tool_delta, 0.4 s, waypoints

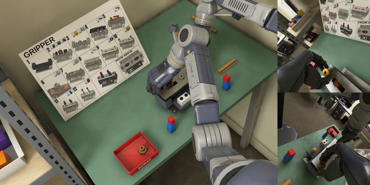R 92 827 741, 0 100 0, -54 0 -84, 20, tips 15 28 124, 24 63 126, 6 64 124, -10 40 65, -21 39 59. L -53 826 632, 0 100 1, 97 0 26, 21, tips 15 -26 125, 25 -60 126, 6 -62 125, -10 -40 66, -21 -39 60. Base. Camera 940, -13 79 60, 99 16 0

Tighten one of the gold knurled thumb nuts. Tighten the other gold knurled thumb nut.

R501499501501500580483t501514497i499491498m499493499r500500496l501501496 L500502500500499580482t501481495i498512496m499510496r500500495l501499496 B500500500
